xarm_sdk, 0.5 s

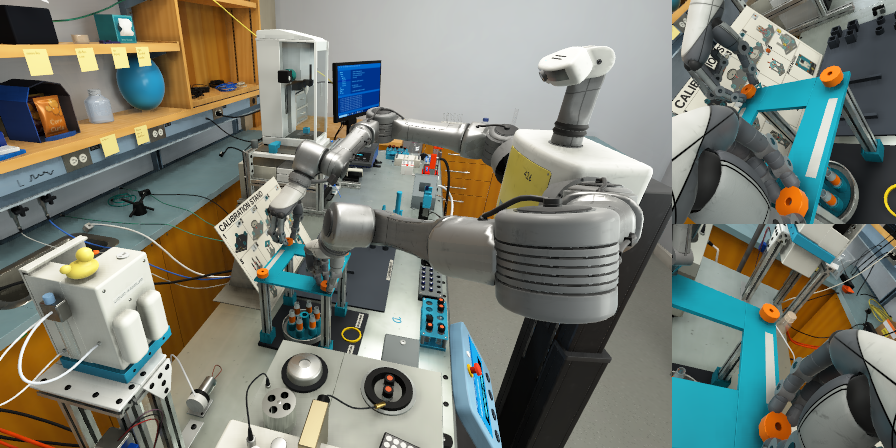R 698 -24 237, 0 0 -100, 60 80 0, 19, tips 16 34 134, 26 69 135, 6 69 135, -11 44 62. L 575 169 235, 0 1 -100, -52 85 1, 18, tips 16 -34 133, 25 -69 135, 6 -68 134, -11 -45 62. Base. Camera 527 829 731, 4 -89 -46, -100 -6 3
right.set_servo_cartesian([697.6, -23.5, 237.4, -179.9, 0.1, 142.9])
right.set_gripper_position(157)
right.move_thumb(15.8, 33.6, 133.6)
right.move_index(25.7, 69.3, 134.9)
right.move_middle(6.0, 68.6, 134.6)
right.move_ring(-10.6, 44.4, 62.1)
left.set_servo_cartesian([575.2, 168.9, 235.0, 179.7, 0.1, -148.8])
left.set_gripper_position(150)
left.move_thumb(15.9, -34.0, 133.2)
left.move_index(25.3, -69.2, 134.8)
left.move_middle(6.4, -67.7, 133.9)
left.move_ring(-10.6, -44.5, 62.2)
base.move(0.0, 0.0, 0.0)

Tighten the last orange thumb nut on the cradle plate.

right.set_servo_cartesian([698.6, -20.7, 236.9, -180.4, 0.2, 95.3])
right.set_gripper_position(30)
right.move_thumb(16.9, 54.0, 126.8)
right.move_index(23.6, 58.8, 131.7)
right.move_middle(6.0, 60.0, 131.4)
right.move_ring(-10.6, 46.3, 60.4)
left.set_servo_cartesian([579.0, 170.2, 235.4, 179.9, -0.1, -199.4])
left.set_gripper_position(27)
left.move_thumb(15.9, -49.5, 128.3)
left.move_index(24.2, -58.3, 131.9)
left.move_middle(6.6, -60.2, 131.2)
left.move_ring(-11.1, -46.1, 60.2)
